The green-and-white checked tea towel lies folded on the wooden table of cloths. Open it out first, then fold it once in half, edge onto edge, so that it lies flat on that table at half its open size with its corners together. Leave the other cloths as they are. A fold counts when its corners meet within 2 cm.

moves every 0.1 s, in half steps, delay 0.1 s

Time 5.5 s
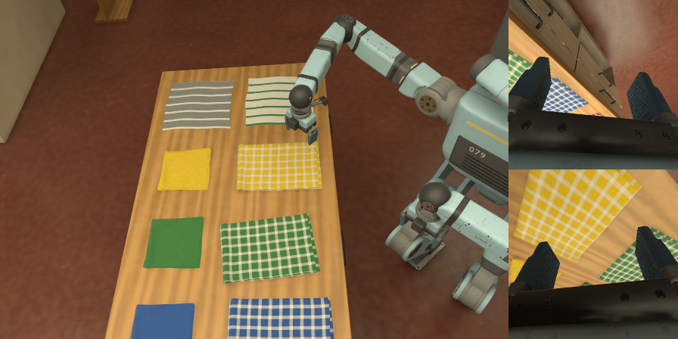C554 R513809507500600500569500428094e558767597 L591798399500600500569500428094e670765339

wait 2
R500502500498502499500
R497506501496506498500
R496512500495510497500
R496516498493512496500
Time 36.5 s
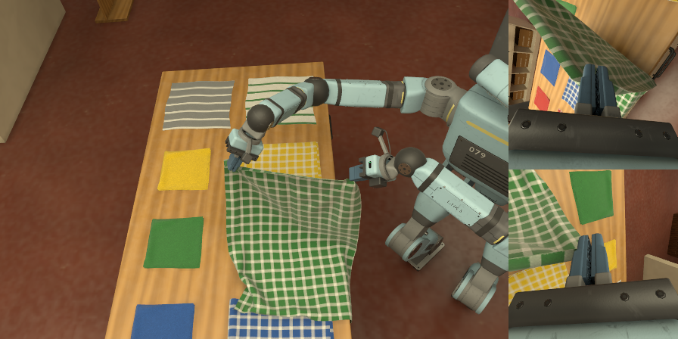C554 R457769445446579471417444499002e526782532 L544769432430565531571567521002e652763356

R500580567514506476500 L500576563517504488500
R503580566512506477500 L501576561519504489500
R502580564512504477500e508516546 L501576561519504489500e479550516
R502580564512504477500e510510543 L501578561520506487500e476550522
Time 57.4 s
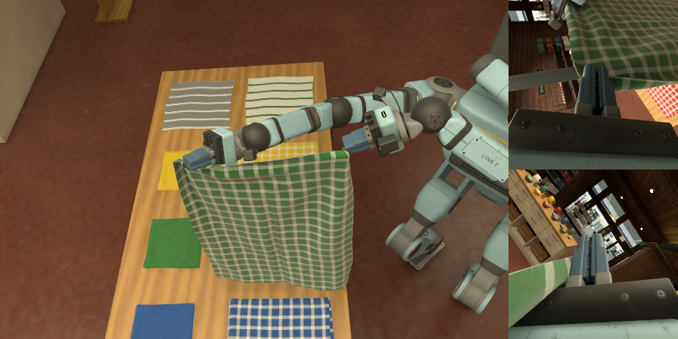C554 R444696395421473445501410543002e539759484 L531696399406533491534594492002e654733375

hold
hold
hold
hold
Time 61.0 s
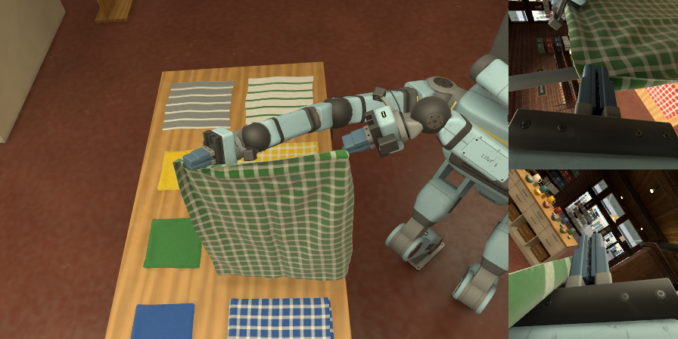C554 R445696395421473445501410543002e538760485 L531696399406533491534594492002e654733375

hold
hold
hold
hold
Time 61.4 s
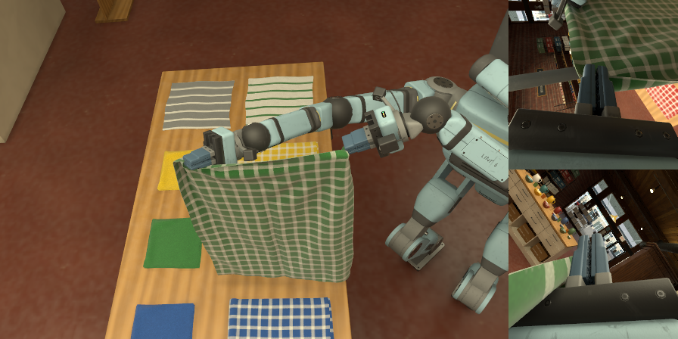C554 R445696395421473445501410543002e538760485 L531696399406533491534594492002e654733375

hold
hold
R497496501501502503500 L497500501
R493492501500502504500 L493500501
R493490501500502504500 L490502502
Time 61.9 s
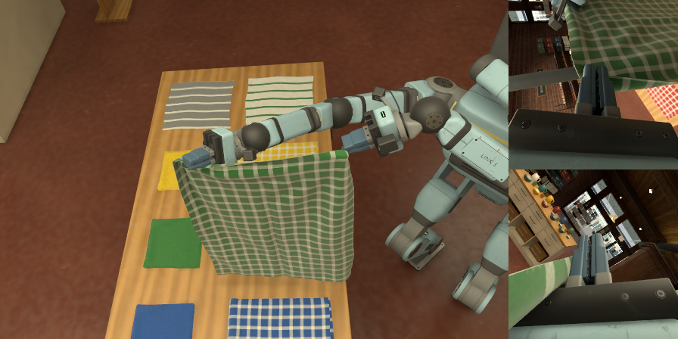C554 R444696395421473445502409542002e539759484 L531696399406534491534594492002e654734375

R495490502501504503500 L492504503
R496498504503502499500 L497506505
R499506506502500496500 L500510509501500498500
R499512511501500494500 L501514512502502496500
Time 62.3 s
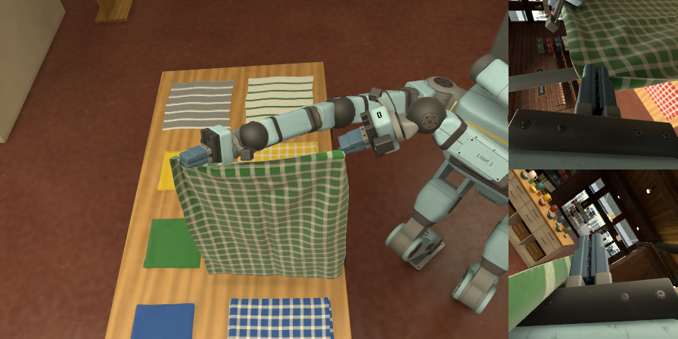C554 R443695395420473446503409541002e540757482 L529697400406534491534594493002e653734377

R497518514503500490500 L500516513504504497500
R500522518505498489500 L501520516505504498500
R500526522505500489500 L502526523505504498500
R499532529508502488500 L501530530505504498500
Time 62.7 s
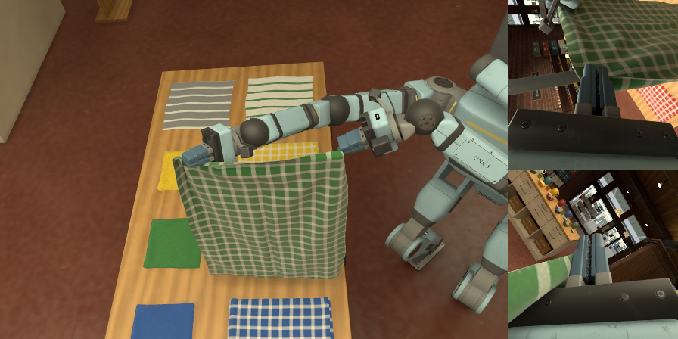C554 R443699399419480445496408539002e537760488 L530701404407536494536593495002e653736375

R499534533509502487500 L501532534506504496500
R499536538509502487500e481516551 L502532537509504496500
R500538540509502487500e483514552 L502534541511506496500e496512494
R501540543510502485500 L503536544511508496500e495512493
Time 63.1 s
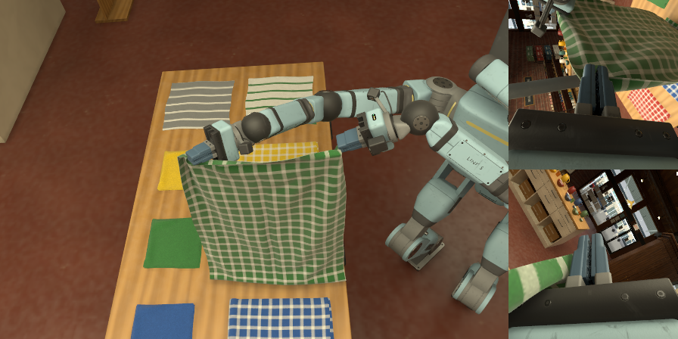C554 R443707406416492446488406533002e532765498 L530708412408538499538592499002e651739374

R502540541511504483500 L504536542511506496500
R501538538510504485500 L504532538513506497500
R502532532509504487500 L504528533511506496500
R502518519 L504516520506504496500
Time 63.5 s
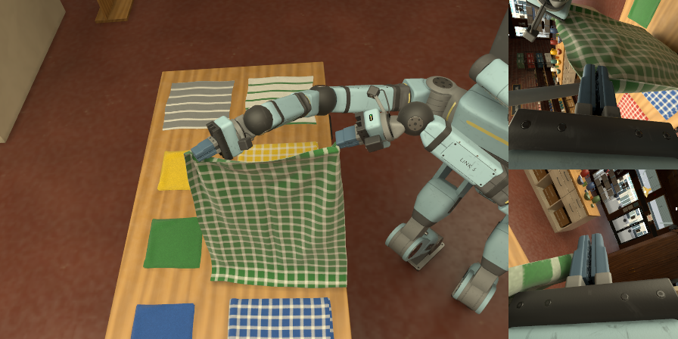C554 R443716416415505448478406527002e529769508 L530716421409540507540591505002e650742372

hold
R500500500
hold
hold
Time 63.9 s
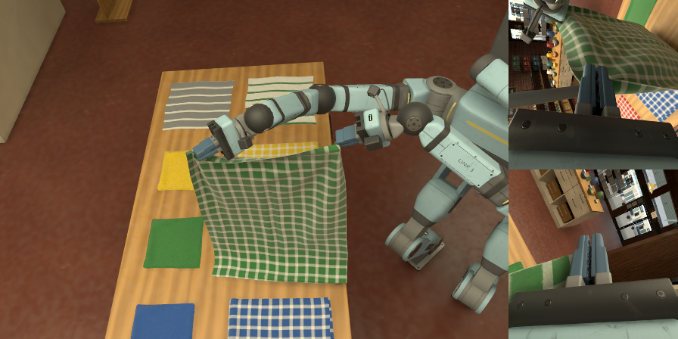C554 R444717417415508449476406526002e528770510 L531717422409541509542591506002e649744372

L499500502
hold
hold
hold
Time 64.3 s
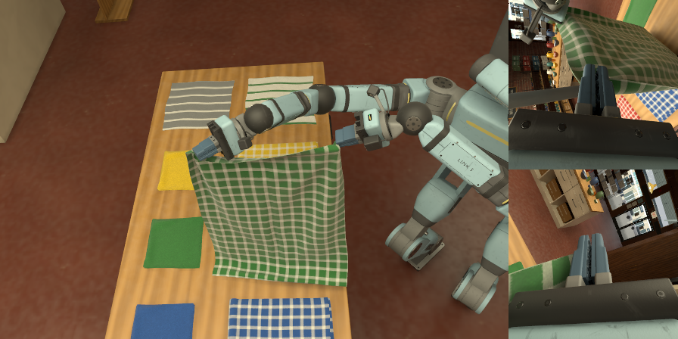C554 R443717417415508449476406526002e529770510 L531717422409541509542591506002e649744372

hold
hold
hold
hold
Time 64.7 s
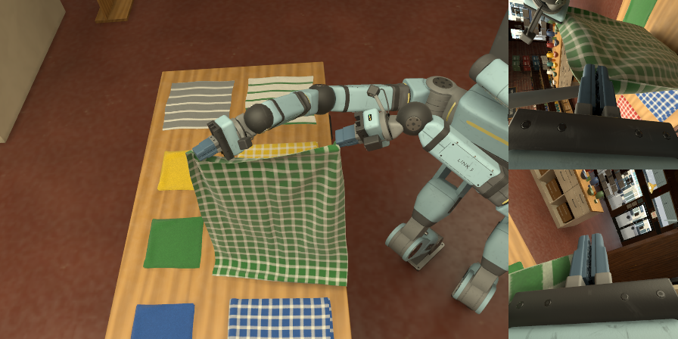C554 R443717417415508449476406526002e529770510 L531717422409541509542591506002e649744372

hold
hold
hold
hold
